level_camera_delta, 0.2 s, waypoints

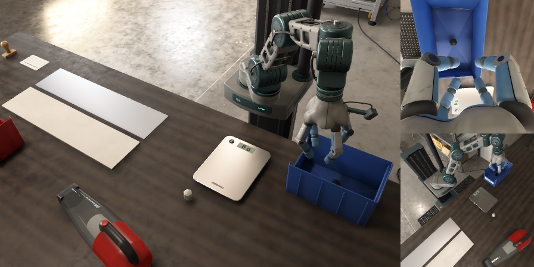R 275 707 616, 3 98 -20, -98 -1 -21, 48, tips 0 -33 157, 34 0 158, 0 33 157, -34 0 157. Camera 883, -5 71 70, 100 6 0

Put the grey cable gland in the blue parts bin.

R446501498501497503501i500500500m500500500r499500500
